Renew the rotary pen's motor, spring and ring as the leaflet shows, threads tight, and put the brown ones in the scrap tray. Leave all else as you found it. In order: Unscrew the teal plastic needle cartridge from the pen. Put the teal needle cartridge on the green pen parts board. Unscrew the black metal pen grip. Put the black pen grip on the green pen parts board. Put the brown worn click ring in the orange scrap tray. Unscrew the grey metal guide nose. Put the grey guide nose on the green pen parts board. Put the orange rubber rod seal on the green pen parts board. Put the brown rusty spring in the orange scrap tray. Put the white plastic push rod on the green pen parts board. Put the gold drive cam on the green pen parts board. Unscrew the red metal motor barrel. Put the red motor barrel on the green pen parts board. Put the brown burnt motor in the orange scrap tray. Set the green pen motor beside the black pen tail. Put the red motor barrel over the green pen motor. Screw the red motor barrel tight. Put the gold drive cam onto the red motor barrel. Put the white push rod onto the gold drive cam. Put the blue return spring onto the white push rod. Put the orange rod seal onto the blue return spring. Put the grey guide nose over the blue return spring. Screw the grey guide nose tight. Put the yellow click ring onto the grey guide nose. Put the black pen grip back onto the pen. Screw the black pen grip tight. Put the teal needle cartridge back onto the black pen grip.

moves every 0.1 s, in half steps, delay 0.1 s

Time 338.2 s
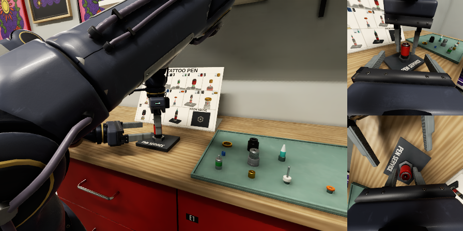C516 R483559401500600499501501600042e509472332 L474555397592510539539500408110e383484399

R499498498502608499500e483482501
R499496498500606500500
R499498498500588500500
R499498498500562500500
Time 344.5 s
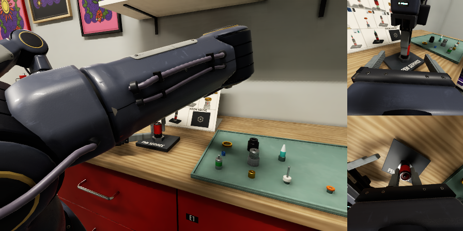C516 R483558401500600500599500516040e522496333 L474555397592510539539500408110e383484398

hold
R499500498500502500500
R499500498500516500500
R499500498500530500500
R499498498500542500500e500500500
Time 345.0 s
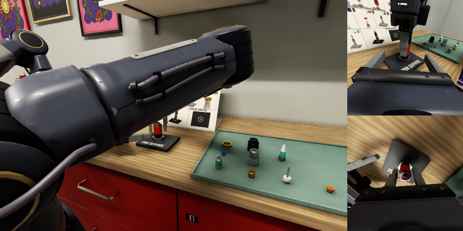C516 R483558401500600500600500508042e522495333 L474555397592510539539500408110e383484398

R499498498500550500500
R499498498500570500500
R499498498500590500500e496492502
R497498499500598500500
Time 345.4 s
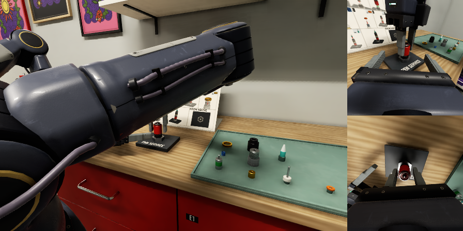C516 R484558401500600500593500464042e521494332 L474555397592510539539500408110e383484399

R497500499500598500500e496490502
R497498499500598500500
R497498499500598500500e494488500
R499498498499600498500
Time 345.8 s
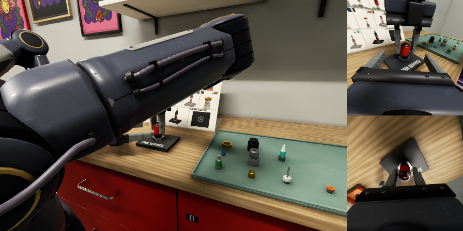C516 R483558401500600500545500411042e520491332 L474555397592510539539500408110e383484399

R499498498500600500500e494488500
R499496498500600500500
R499500498500600500500e494488502
R497498499500602500500
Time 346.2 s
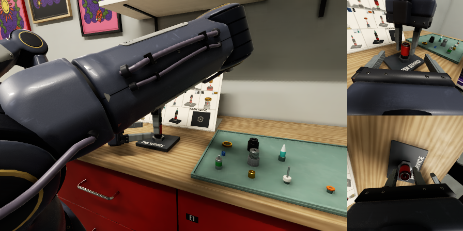C516 R483558401500600500472500404042e519487332 L474555397592510539539500408110e383484398

R497498499500598500500
R499498498500598500500e492488501
R499498498500598500500
R499498498500598500500
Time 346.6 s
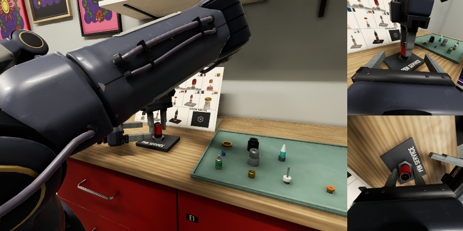C516 R483558401500600500415500447042e517484332 L474555398592510539539500408110e383484398

R499498498500600500500e490484502
R499498498500602500500
R499498498500596500500e490486502
R497498499500580500500
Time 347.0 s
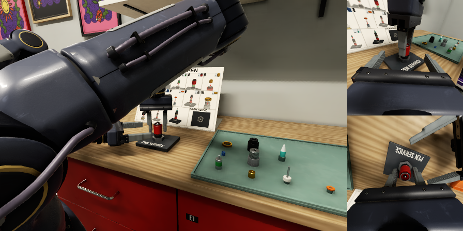C516 R483558401500600500402500518042e515479332 L474555397592510539539500408110e383484398

R499500498500558500500
R499498498500530500500
hold
hold
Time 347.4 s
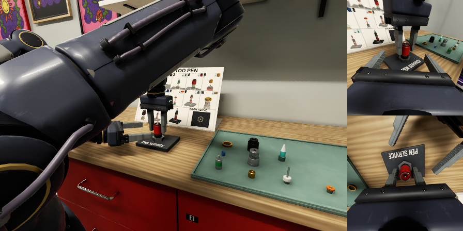C516 R483558401500600500414500552042e514478332 L474555397592510539539500408110e383484398

R499498498500500500460
R499498498500500500460
R497500499500500500460
R497500499500500500467
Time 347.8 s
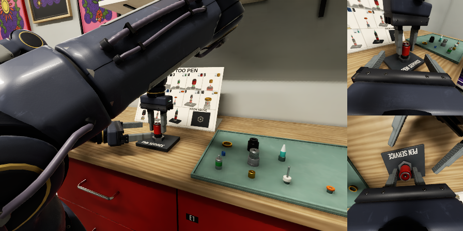C516 R483558401500600500414500552030e514478332 L474555397592510539539500408110e383484398

hold
hold
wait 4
R499498498500484500500
R499498498500468500500
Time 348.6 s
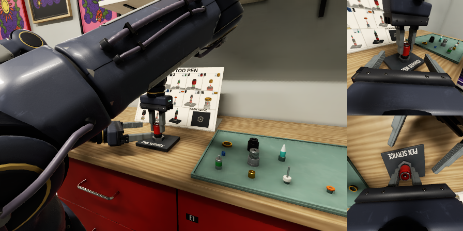C516 R483558401500600499414500551029e514478332 L474555397592510539539500408110e383484399

R499498498501460502500e511514500
R499498498501456502500
R499498498500442500500
R497498499502426499500e507518501
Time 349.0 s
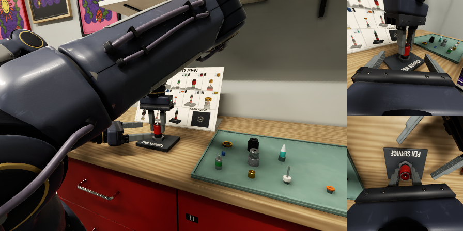C516 R483558401500600500402500521029e515480332 L474555397592510539539500408110e383484399

R497498499502418499500
R499498498500416500500
R497498499500418500500e510520502
R497498499500416500500
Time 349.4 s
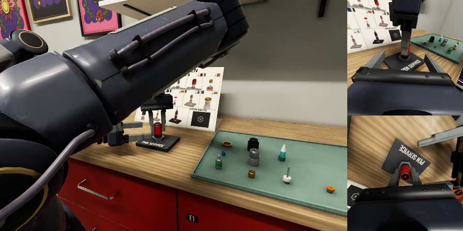C516 R483558401500600500407500462029e517484332 L474555397592510539539500408110e383484398

R499498498500416500500
R499498498500416500500e507518501
R498498496500414500500
R498498496500418500500
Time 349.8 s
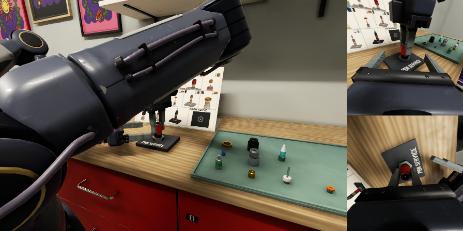C516 R483558401500600500447500415029e519487332 L474555398592510539539500408110e383484398

R498498496500418500500e506518504
R498498496498418501500
R499498498498416501500
R499498498500420500500e503516503
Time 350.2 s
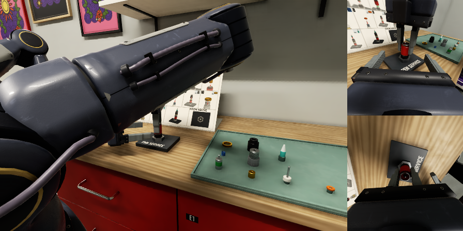C516 R483558401500600500506500400029e520490332 L474555397592510539539500408110e383484399

R499498498502436499500
R499498498500452500500
R497496499500474500500
R497496499500492500500
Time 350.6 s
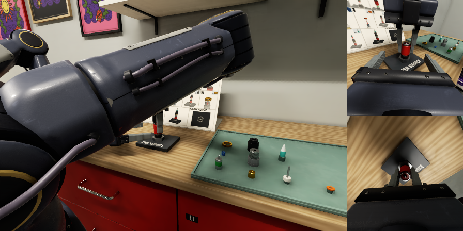C516 R483558401500600500547500412029e520491332 L474555397592510539539500408110e383484398

R499494498
R499494498
hold
hold
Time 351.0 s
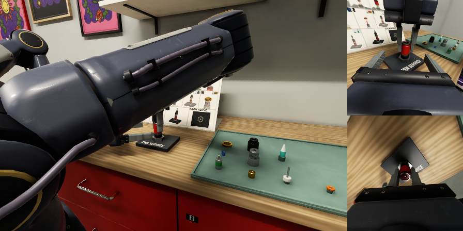C516 R483557401500600500548500413029e520491332 L474555397592510539539500408110e383484398

R499498498
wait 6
R499490498
R497480499
R497470497
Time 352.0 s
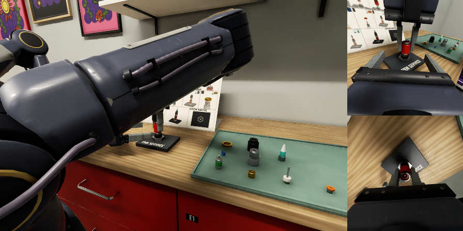C516 R483555401500600500548500412029e520490332 L474555397592510539539500408110e383484398

R498464496
R499460498e497490499
R497460499
R499468498
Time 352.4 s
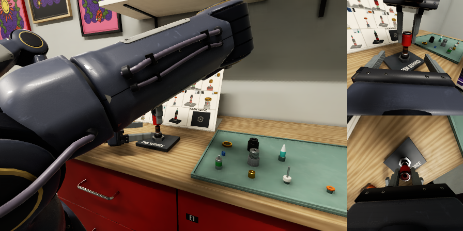C516 R483547401500600500548500412029e519487331 L474555397592510539539500408110e383484399

R499478498
R497488499
hold
hold
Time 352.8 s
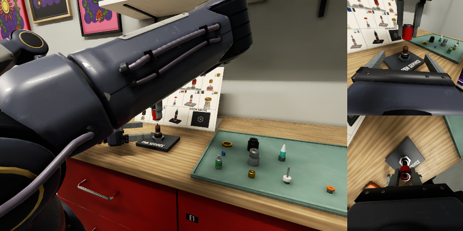C516 R483544401500600500548500412029e519485331 L474555397592510539539500408110e383484399

hold
R511496500
R524492501
R541492500
R554494499
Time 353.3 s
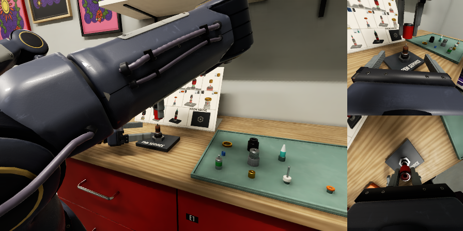C516 R487544401500600500548500412029e520485330 L474555397592510539539500408110e383484399

R572498500e519512483
R585504501
R587510500
R587510500
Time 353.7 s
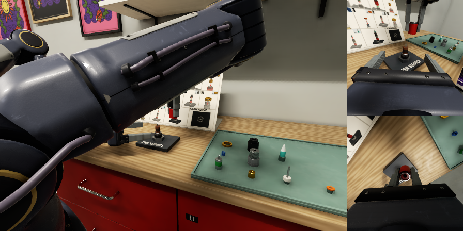C516 R503544402500600500548500412029e524487326 L474555397592510539539500408110e383484399

R590510501
R590510501e511524495
R590514501
R589518500
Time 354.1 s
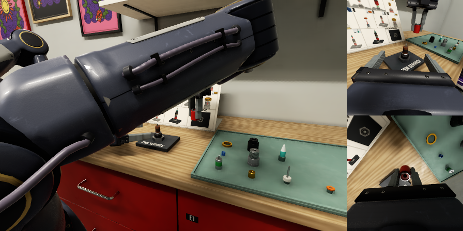C516 R522547402499600500548500412029e526491324 L474555397592510539539500408110e383484399

R587522500
R585528501
R579534502
R574540501
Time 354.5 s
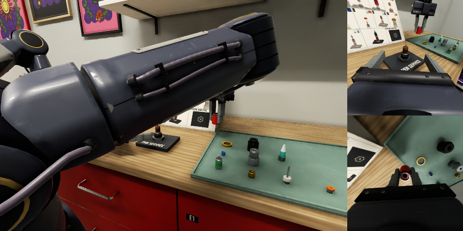C516 R541552403499600500548500412029e527496326 L474555397592510539539500408110e383484399

R561546500
R540546498
R521538498
R508528499e500526506
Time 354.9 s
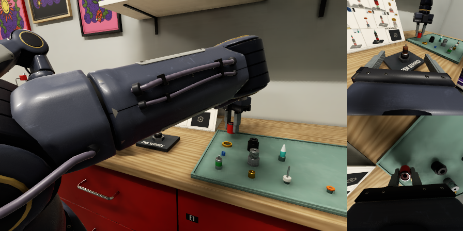C516 R553562403500600500548500412029e526503329 L474555397592510539539500408110e383484399

R501516497
R497510499
R496504500
R496502500
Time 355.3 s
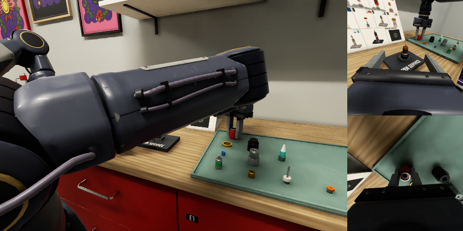C516 R554566403500600500548500412029e527505329 L474555397592510539539500408110e383484399

hold
hold
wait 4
R496496500
hold
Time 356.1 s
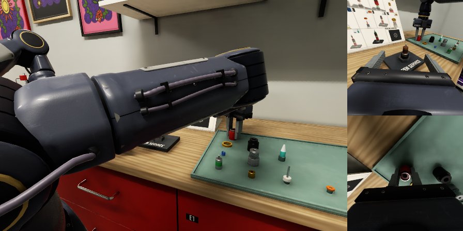C516 R553567403500600500548500412029e527505329 L474555397592510539539500408110e383484399

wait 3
R497498497500500500515
R497498497500500500513
hold
hold
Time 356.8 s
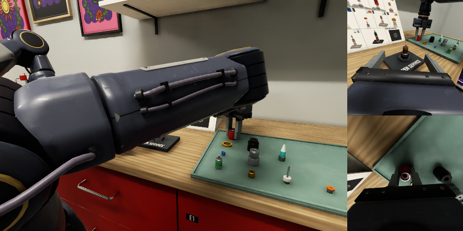C516 R553567403500600500548500412038e527505329 L474555397592510539539500408110e383484399

hold
hold
R499496498
R499486498
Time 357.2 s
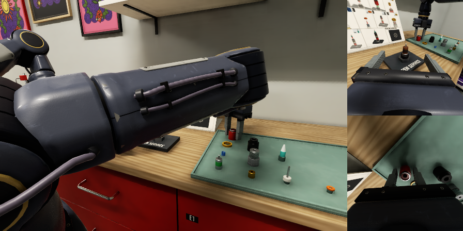C516 R553566403500600500548500412042e527505329 L474555397592510539539500408110e383484399

R497476499
R497480499
hold
hold
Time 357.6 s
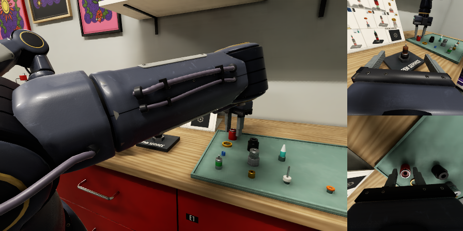C516 R553563403500600500548500412042e526503329 L474555397592510539539500408110e383484399

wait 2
R498488496
R497474497
R490456498
R480446498
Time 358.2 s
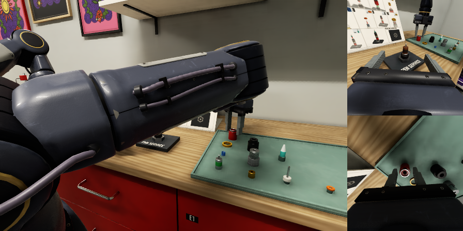C516 R553560403500600500548500412042e526501329 L474555397592510539539500408110e383484399

R457444496
R436448497
R422456496e502474484
R413464495500500500503
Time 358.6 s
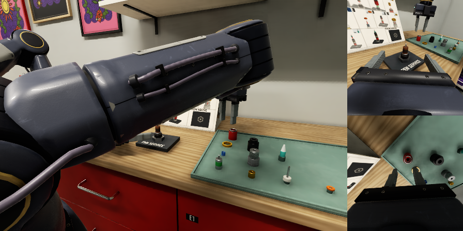C516 R543549403500600500548500412042e527493325 L474555397592510539539500408110e383484399

R413472495
R408474498500500500496
R410482497
R412486496501500502494e492492508
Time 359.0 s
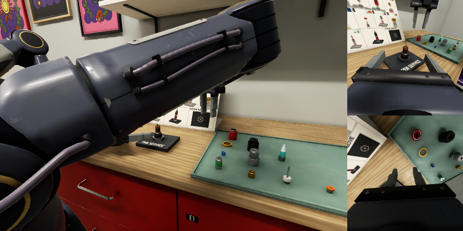C516 R524543402501600500548500412044e526488324 L474555397592510539539500408110e383484399

R410490497
R408494498498498501491
R412498498
R410504497500500500500e485500521
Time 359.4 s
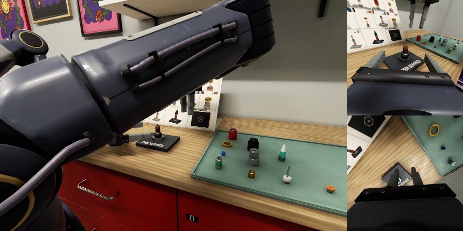C516 R505542402500600500549499413034e523485326 L474554397592510539539500408110e383484398

R412512498
R413522500501500502500
R435534499
R452546499500500500503
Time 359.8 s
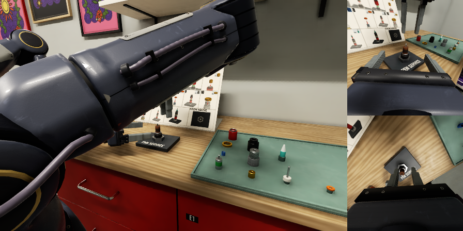C516 R487545402500600500549500413034e520486331 L474555397592510539539500408110e383484398

R475548497500500500500
R490544498e506528508
R498536496
R498524496500500500496
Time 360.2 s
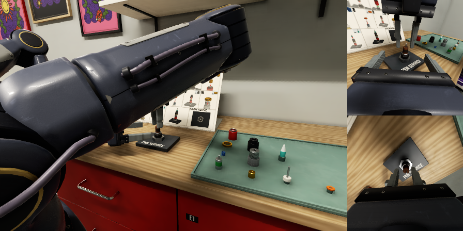C516 R483556402500600500549500413037e520491333 L474555397592510539539500408110e383484399

R498512496
hold
R499498498500500500505
hold
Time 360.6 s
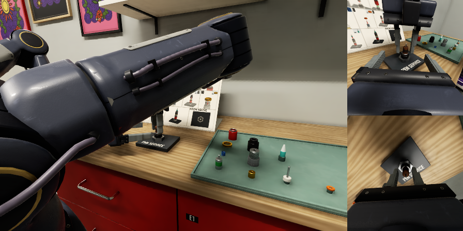C516 R483558401500600500548500413037e520492333 L474555397592510539539500408110e383484399

hold
hold
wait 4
R502500499
hold
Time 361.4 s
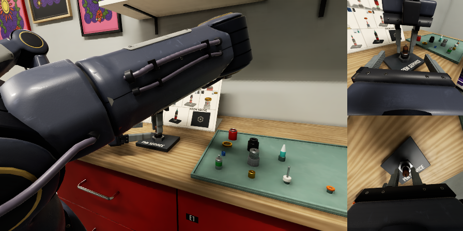C516 R483558401500600500549500413032e520492333 L474555397592510539539500408110e383484399

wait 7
R498498496500500500494
R498498494
hold
R498498496
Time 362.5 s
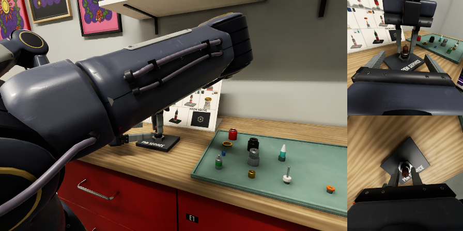C516 R483558401500600500548500413032e520492333 L474555397592510539539500408110e383484399

hold
R499498498500500500494
hold
R499498498500500500494
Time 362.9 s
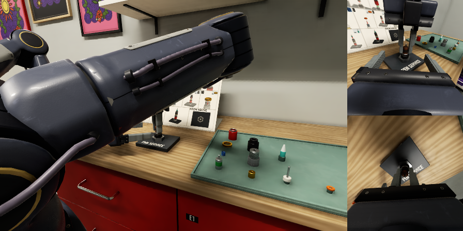C516 R483558401500600500548500413020e521492333 L474555397592510539539500408110e383484399

hold
R499500498502500499494
hold
R499498498500500500500
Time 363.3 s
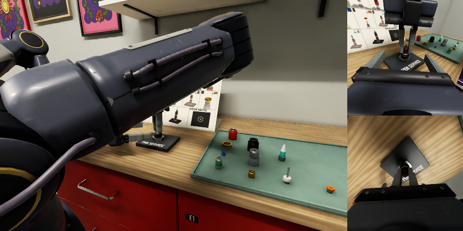C516 R483558401500600500548500413017e521491332 L474555397592510539539500408110e383484399

hold
hold
hold
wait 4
R499496498
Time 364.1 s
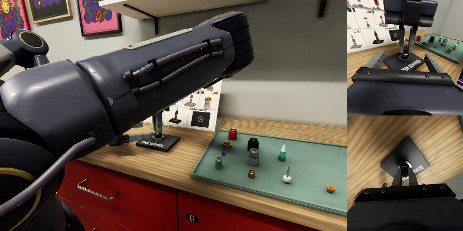C516 R483558401500600500548500413017e521491332 L474555397592510539539500408110e383484399

R499494498
R497492499
R497492499
hold
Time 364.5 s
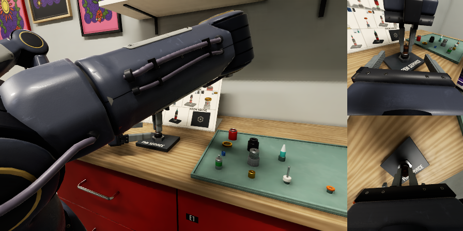C516 R483557401500600500548500413017e520491332 L474555397592510539539500408110e383484399

R499496498
hold
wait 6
R499488498
R499476498
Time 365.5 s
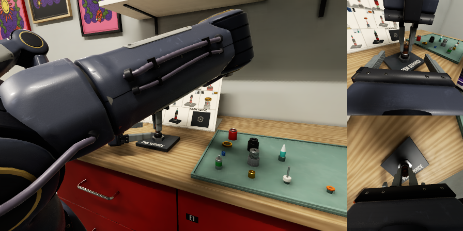C516 R483556401500600500548500413017e520490332 L474555397592510539539500408110e383484399

R499470498
R499474498
R500484500
hold
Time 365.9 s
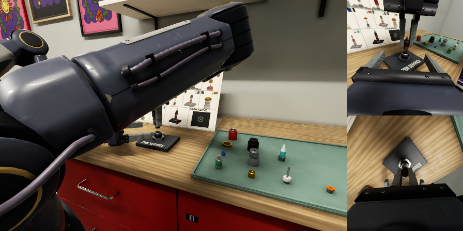C516 R483551401500600500548500413017e520488332 L474555397592510539539500408110e383484399

hold
hold
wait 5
R496486500500496500500
R490472502500490500500e493498505
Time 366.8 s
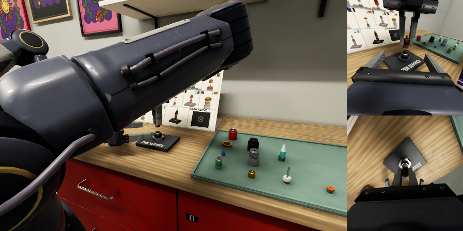C516 R483550401500600500549500413017e519487332 L474555397592510539539500408110e383484399

R477462507500488500500
R465458515500488500500
R449454524500488500500
R437456526500488500500
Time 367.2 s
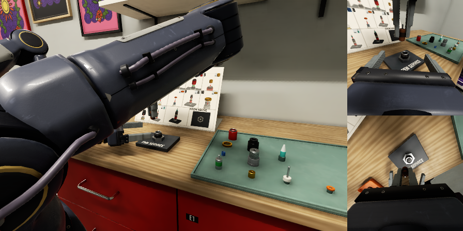C516 R476542405500600500557500418017e514485336 L474555397592510539539500408110e383484398

R427460528500488500500e448494546
R424466530502490499500
R422472531502490499500
R423478533500488500500
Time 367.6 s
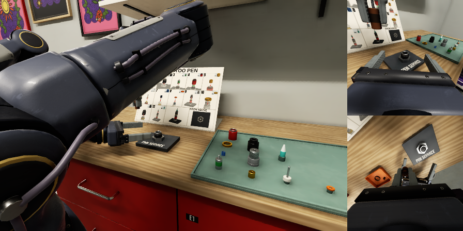C516 R460534411500600500563500423017e502483345 L474555398592510539539500408110e383484399

R422488535500488500500e429510547
R422498535500490500500
R419510534502488499500
R423520533502488499500
